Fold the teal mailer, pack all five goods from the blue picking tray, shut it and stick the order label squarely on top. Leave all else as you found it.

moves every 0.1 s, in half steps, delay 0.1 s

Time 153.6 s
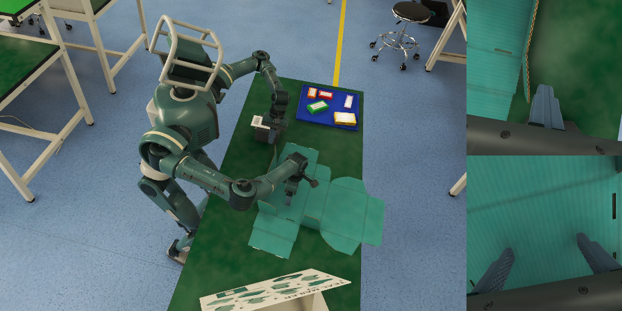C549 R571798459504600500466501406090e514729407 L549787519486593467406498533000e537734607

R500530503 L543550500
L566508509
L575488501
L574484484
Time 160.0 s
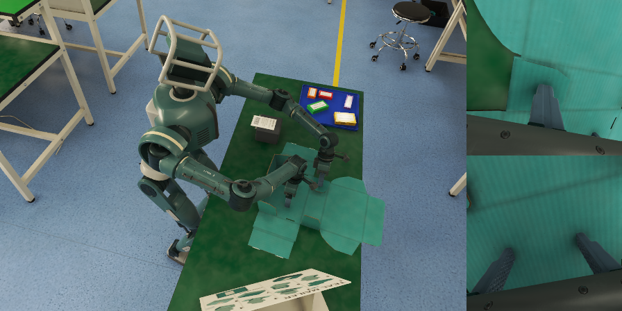C549 R571801459504600500466501406090e515730408 L601802470500593462469464412000e559746549

L498444517509520492540
L501420520512524489540
L500414518515530489540e514442502
L503430515516540490540
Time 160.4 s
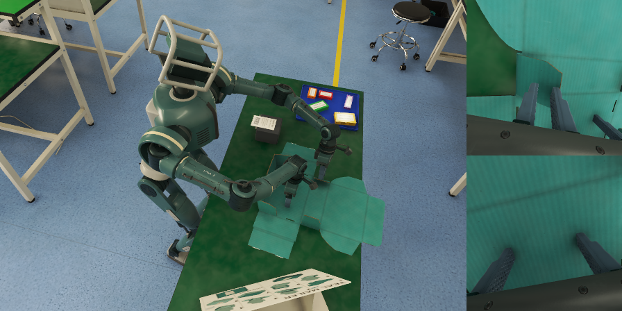C549 R571801459504600500466501406090e515731408 L600789474502595469454473415024e561741551

L507456516513550490540
L510478513511558494540
L512490513512564495540
L512498513511568494540
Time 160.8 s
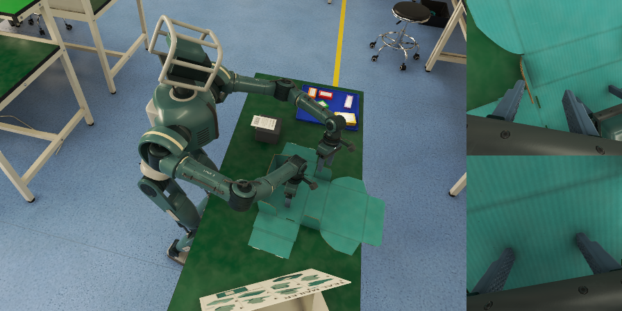C549 R571801459504600500466501406090e515730408 L602780480498598479423485438060e562732549

L512500513511568494536
L512502513511568494500
L511504512511570494500
L510508513510568495500
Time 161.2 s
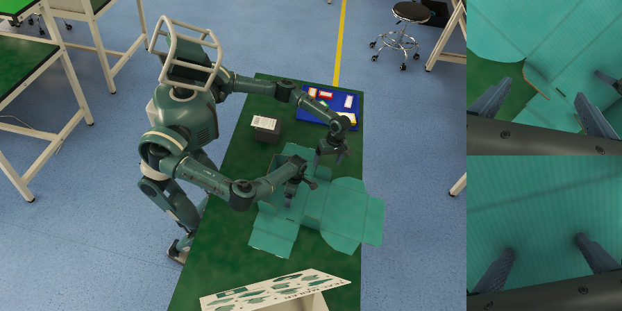C549 R571801459504600500466501406090e515730408 L605779484494599489402493484096e563729544

L512514513510566495500
L512530510508552497500e499498489
L508548507507536501500
L505560504504520501500
